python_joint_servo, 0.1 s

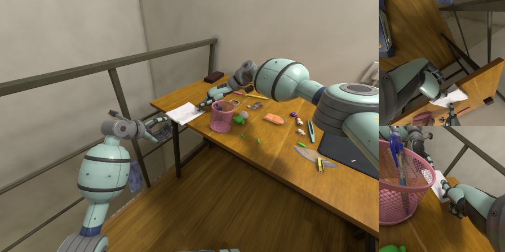R joints 91 24 -97 44 -46 64 113, 700 -133 746, 2 10 -99, 23 97 10, 0, tips 55 104 74, 21 107 124, 5 40 64, -10 38 59. L joints 26 4 -9 108 34 -83 158, 630 72 741, 73 -69 2, -1 2 100, 18, tips 15 -31 124, 21 -65 125, 4 -63 125, -13 -62 122. Torso joints 163. Camera 131 -4 1120, 78 -3 -63, -4 -100 0
right.servo_j([1.593, 0.411, -1.697, 0.773, -0.796, 1.118, 1.974])
right.gripper.move(0.000)
right.move_thumb(0.055, 0.104, 0.074)
right.move_index(0.021, 0.107, 0.124)
right.move_middle(0.005, 0.040, 0.064)
right.move_ring(-0.010, 0.038, 0.059)
left.servo_j([0.452, 0.065, -0.151, 1.880, 0.598, -1.441, 2.752])
left.gripper.move(0.018)
left.move_thumb(0.015, -0.031, 0.124)
left.move_index(0.021, -0.065, 0.125)
left.move_middle(0.004, -0.063, 0.125)
left.move_ring(-0.013, -0.062, 0.122)
torso.move(0.163)

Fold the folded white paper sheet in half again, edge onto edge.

right.servo_j([1.593, 0.409, -1.699, 0.771, -0.797, 1.118, 1.975])
right.gripper.move(0.001)
right.move_thumb(0.056, 0.104, 0.074)
right.move_index(0.021, 0.106, 0.125)
right.move_ring(-0.010, 0.037, 0.059)
left.servo_j([0.431, 0.064, -0.124, 1.848, 0.634, -1.353, 2.693])
left.gripper.move(0.014)
left.move_thumb(0.015, -0.032, 0.124)
left.move_index(0.021, -0.062, 0.125)
left.move_middle(0.004, -0.061, 0.125)
